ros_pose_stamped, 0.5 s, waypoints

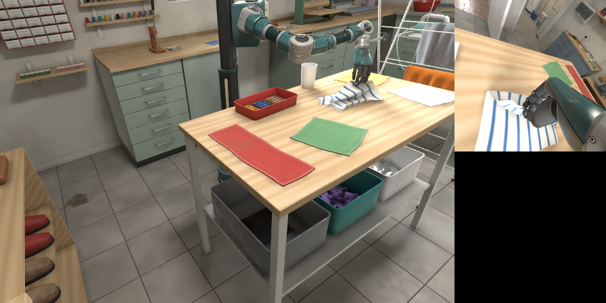R 606 -314 941, 0 0 -100, 7 -100 0, 0, tips 15 33 124, 22 48 125, 4 48 125, -12 47 122, -28 49 109. Camera 283 -1646 1379, -21 82 -54, 98 21 -6
pose: {position: {x: 0.6057, y: -0.3136, z: 0.9413}, orientation: {x: 0.999, y: 0.034, z: 0.002, w: 0.001}}
gripper: {position: 0.0000}
thumb: {thumb_x: 0.0151, thumb_y: 0.0334, thumb_z: 0.1238}
index: {index_x: 0.0223, index_y: 0.0478, index_z: 0.1248}
middle: {middle_x: 0.0044, middle_y: 0.0480, middle_z: 0.1248}
ring: {ring_x: -0.0125, ring_y: 0.0471, ring_z: 0.1220}
little: {little_x: -0.0275, little_y: 0.0492, little_z: 0.1092}

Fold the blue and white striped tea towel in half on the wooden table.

pose: {position: {x: 0.6047, y: -0.2424, z: 0.8950}, orientation: {x: 0.996, y: -0.086, z: -0.001, w: -0.002}}
thumb: {thumb_x: 0.0168, thumb_y: 0.0498, thumb_z: 0.1181}
index: {index_x: 0.0202, index_y: 0.0393, index_z: 0.1207}
middle: {middle_x: 0.0040, middle_y: 0.0442, middle_z: 0.1228}
ring: {ring_x: -0.0124, ring_y: 0.0470, ring_z: 0.1220}
little: {little_x: -0.0275, little_y: 0.0492, little_z: 0.1093}
